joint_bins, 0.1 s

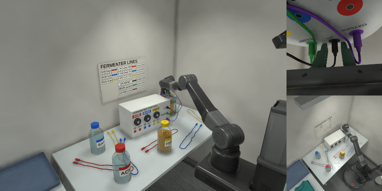R joints 21 68 29 -14 39 -161, 854 -414 982, 59 -40 -70, 55 84 -1, 27. Torso joints 430. Base. Camera -224 863 1537, 70 -64 -33, -68 -73 -3

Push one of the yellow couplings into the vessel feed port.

128 123 133 128 128 128 63 128 128 128 128
